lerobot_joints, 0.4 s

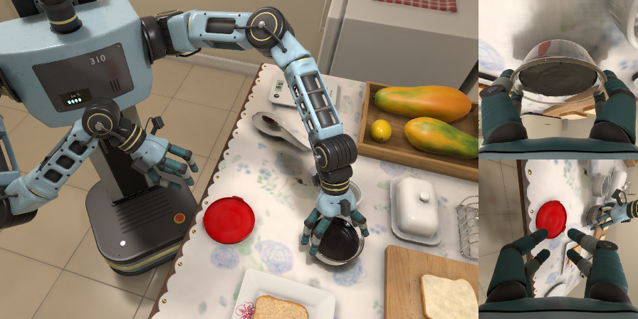R joints 54 9 -58 120 40 -91 31, 412 116 899, 41 53 -74, 46 59 67, 27, tips 19 -22 131, 19 21 131, -19 21 131, -19 -22 131. L joints -66 140 34 64 -52 40 87, 663 380 801, 43 -7 -90, 14 99 -1, 112, tips 19 69 128, 19 -69 129, -19 -68 130, -19 68 130. Torso joints 555. Camera 870 12 1543, -54 29 -79, 46 89 1
{"right_j1.pos": 54.1, "right_j2.pos": 9.0, "right_j3.pos": -58.2, "right_j4.pos": 119.5, "right_j5.pos": 39.9, "right_j6.pos": -91.4, "right_j7.pos": 31.4, "right_grip.pos": 24, "right_thumb_x.pos": 18.8, "right_thumb_y.pos": -21.7, "right_thumb_z.pos": 131.3, "right_index_x.pos": 18.6, "right_index_y.pos": 21.2, "right_index_z.pos": 131.1, "right_middle_x.pos": -18.6, "right_middle_y.pos": 21.4, "right_middle_z.pos": 131.0, "right_ring_x.pos": -18.6, "right_ring_y.pos": -21.6, "right_ring_z.pos": 131.4, "left_j1.pos": -66.1, "left_j2.pos": 139.6, "left_j3.pos": 34.4, "left_j4.pos": 63.6, "left_j5.pos": -51.6, "left_j6.pos": 40.4, "left_j7.pos": 87.1, "left_grip.pos": 100, "left_thumb_x.pos": 18.8, "left_thumb_y.pos": 69.5, "left_thumb_z.pos": 128.3, "left_index_x.pos": 18.6, "left_index_y.pos": -69.5, "left_index_z.pos": 128.7, "left_middle_x.pos": -18.6, "left_middle_y.pos": -67.6, "left_middle_z.pos": 130.3, "left_ring_x.pos": -18.6, "left_ring_y.pos": 68.1, "left_ring_z.pos": 130.0, "t1.pos": 554.9}

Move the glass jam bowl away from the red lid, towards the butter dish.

{"right_j1.pos": 54.1, "right_j2.pos": 8.9, "right_j3.pos": -58.2, "right_j4.pos": 119.4, "right_j5.pos": 40.0, "right_j6.pos": -91.3, "right_j7.pos": 31.3, "right_grip.pos": 24, "right_thumb_x.pos": 18.9, "right_thumb_y.pos": -22.3, "right_thumb_z.pos": 130.8, "right_index_x.pos": 18.6, "right_index_y.pos": 21.4, "right_index_z.pos": 131.1, "right_middle_x.pos": -18.6, "right_middle_y.pos": 21.6, "right_middle_z.pos": 131.1, "right_ring_x.pos": -18.6, "right_ring_y.pos": -21.6, "right_ring_z.pos": 131.4, "left_j1.pos": -66.1, "left_j2.pos": 141.9, "left_j3.pos": 29.9, "left_j4.pos": 63.0, "left_j5.pos": -46.3, "left_j6.pos": 37.4, "left_j7.pos": 84.8, "left_grip.pos": 98, "left_thumb_x.pos": 18.8, "left_thumb_y.pos": 67.6, "left_thumb_z.pos": 128.7, "left_index_x.pos": 18.6, "left_index_y.pos": -65.0, "left_index_z.pos": 129.7, "left_middle_x.pos": -18.6, "left_middle_y.pos": -63.2, "left_middle_z.pos": 131.2, "left_ring_x.pos": -18.6, "left_ring_y.pos": 63.7, "left_ring_z.pos": 130.9, "t1.pos": 555.0}
